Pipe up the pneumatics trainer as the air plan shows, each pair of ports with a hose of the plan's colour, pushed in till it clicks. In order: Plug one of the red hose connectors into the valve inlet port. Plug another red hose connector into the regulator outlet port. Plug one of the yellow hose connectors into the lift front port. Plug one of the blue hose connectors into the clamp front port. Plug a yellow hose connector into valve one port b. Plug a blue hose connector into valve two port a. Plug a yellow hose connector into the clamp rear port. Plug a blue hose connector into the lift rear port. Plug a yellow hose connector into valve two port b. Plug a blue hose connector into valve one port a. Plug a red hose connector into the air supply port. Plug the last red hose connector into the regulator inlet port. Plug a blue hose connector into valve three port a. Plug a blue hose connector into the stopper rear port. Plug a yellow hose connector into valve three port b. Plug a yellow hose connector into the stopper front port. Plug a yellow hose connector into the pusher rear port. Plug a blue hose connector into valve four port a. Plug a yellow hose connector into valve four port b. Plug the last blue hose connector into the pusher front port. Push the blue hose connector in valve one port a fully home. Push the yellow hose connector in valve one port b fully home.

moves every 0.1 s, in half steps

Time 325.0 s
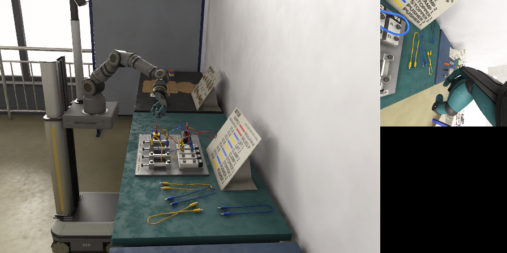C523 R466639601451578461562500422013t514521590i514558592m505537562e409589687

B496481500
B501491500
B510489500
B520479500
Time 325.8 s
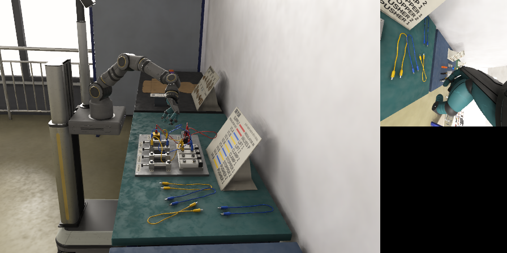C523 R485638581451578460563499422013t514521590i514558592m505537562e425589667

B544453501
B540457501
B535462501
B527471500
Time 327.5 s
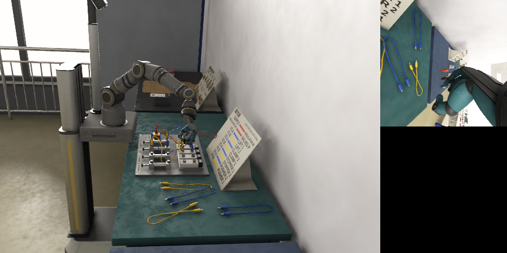C523 R502648557452580465558500419013t514521590i514558592m505537562e448593642

R465630434506512493500
R467632433506510493500
R468632435505510491500
R469632437503510492500
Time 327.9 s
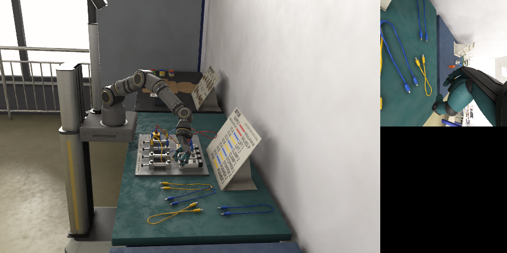C523 R496671546453583471553500415013t514521590i514557592m505537562e451602634

R470628441503510492500
R474618450503508492500
R478606457503508492500
R482590468501506493500
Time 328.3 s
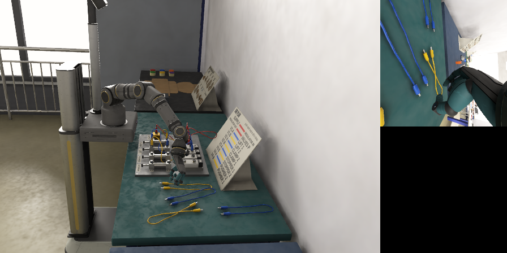C523 R493689538454585475548500412013t514521590i514557592m505537562e452614626

R488574477502506495500
R493550488
hold
R499510498
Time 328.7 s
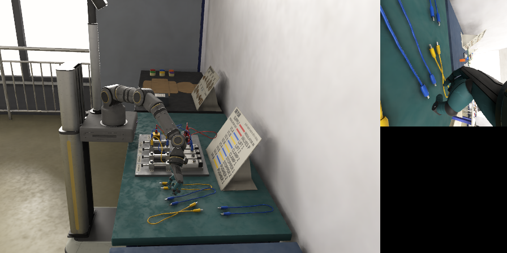C523 R491697536455586477546500411013t514521590i514557592m505537562e452622623

hold
hold
hold
R503518507
R505536513500502500500
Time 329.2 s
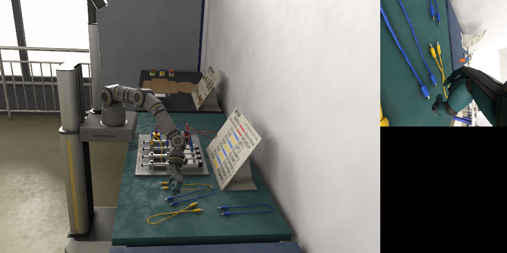C523 R491698536456587477546500411013t514521590i514558592m505537562e452622623

R506548515
R505546513501502497500
R501542508
R499538503
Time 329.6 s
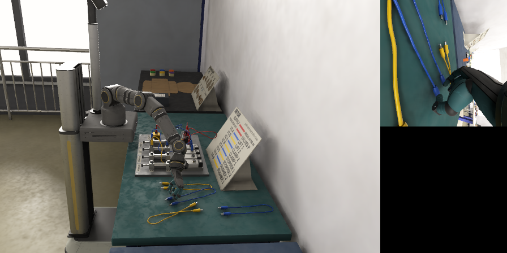C523 R492705538456587478546500411013t514521590i514558592m505537562e453627623

R498526501
hold
hold
R500502500
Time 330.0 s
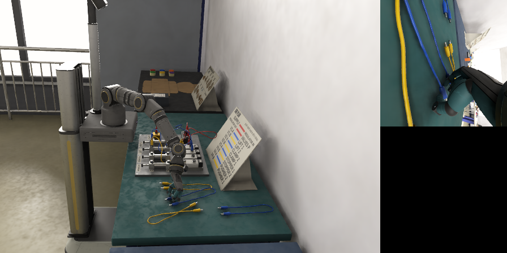C523 R492708538456587478546500411013t514521590i514557592m505537562e453629623

hold
hold
hold
Rt500502500i500497500
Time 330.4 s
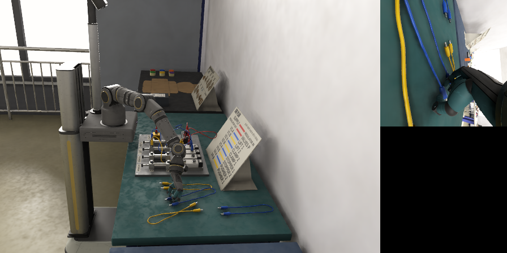C523 R492708538456587477546500411013t514521590i514557591m505537562e453629623

Rt500505500i500495500
hold
Ri500495500
Ri500495500
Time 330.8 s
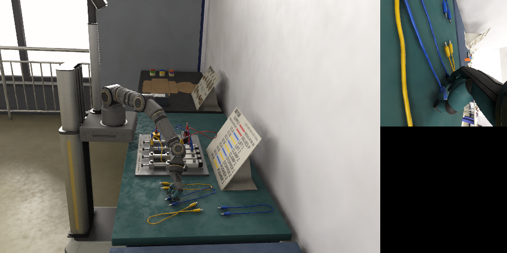C523 R492708538456587478546500411006t514526590i515552591m505537562e453629623

Rt500501500
Rt500502500i500496500
Rt500503500i500496500
Rt500499500i500500501
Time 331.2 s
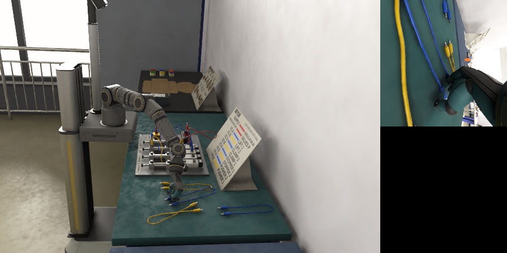C523 R492708538456587477546500411003t514527591i515549591m505537562e453629623

Rt501505497i501494497m500500499
Rt502513493i503488493m500500497
Rt503518489i504484488
Rt502517490i503484489m500500497
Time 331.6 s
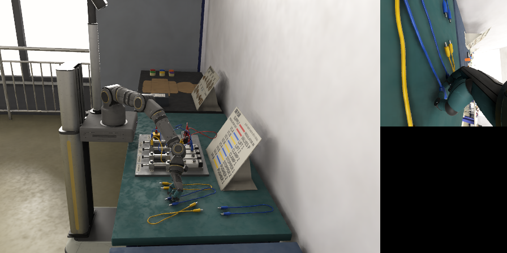C523 R492708538456587478546500411002t515528589i515548591m505537559e453629623

Rt502518490i504483489m500500497
hold
Rm500500497
Ri504483488
hold
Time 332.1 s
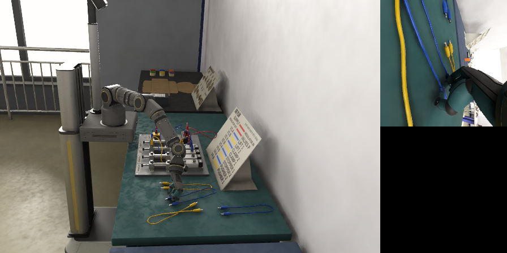C523 R492708538456587478546500411001t515528590i515548591m505537555e453629623

Rm500500498
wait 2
R501482508504498494500m500501499
R503462516507498486500
R506446530513498475500t502516491i503484489m500501499
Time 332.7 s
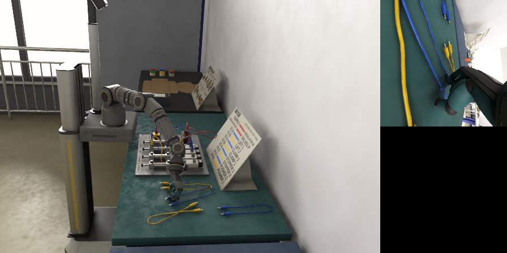C523 R492707539459588479546500411002t515528590i515548591m505538553e452626623

R511440541519496464500t502512493i503487492m500501499
R514444553523496458500t501512494i502488493
R516446563526496454500t502514493i503486491
R521448574526496454500t502515491i503485489
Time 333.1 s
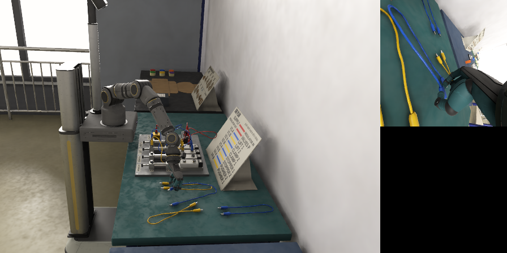C523 R494698546478597488548500412002t514528590i516548592m505538552e448610624

R522450582526496454500t503517490i503483488
R526452591526496454500t503518489i504483487
R528456597528496453500
R530458602528496453500
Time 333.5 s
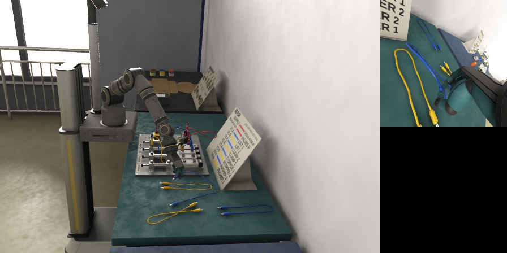C523 R499691559502600501550500413002t515528590i515548591m505538552e439597625

R531462604528496453500
R533464608528496453500
R533468608529496455500
R533472608531496454500
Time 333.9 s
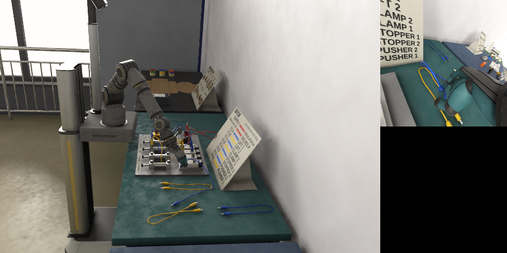C523 R504686576526595515551499414002t515528590i515548591m505538552e431590626

R533478608531496454500
R531482604531496454500e466492491
R532486601528494453500e476500489
R530492596529494455500
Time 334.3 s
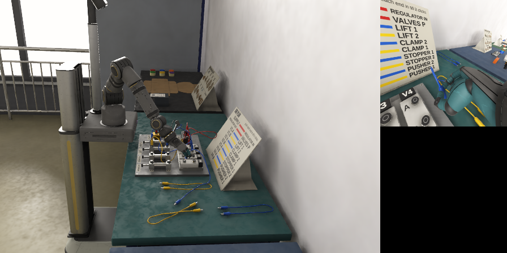C523 R510682592547583529553500415002t515528590i515547591m505538552e425588626

R528498590531494454500
R523502579531496454500
R522506571531496454500
R519512559528496458500
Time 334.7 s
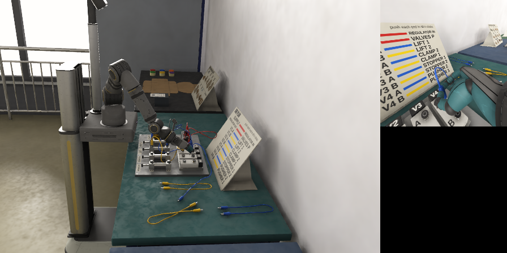C523 R514681606564565542555500417002t515528590i515547591m505538552e424591621

R514516548527496462500t501516490i503485489e495558448
R511522537522496469500t501515492i503486491e497560451
R509526527516498476500t500511495i502490494
R505522517509498485500t500508496i501492495
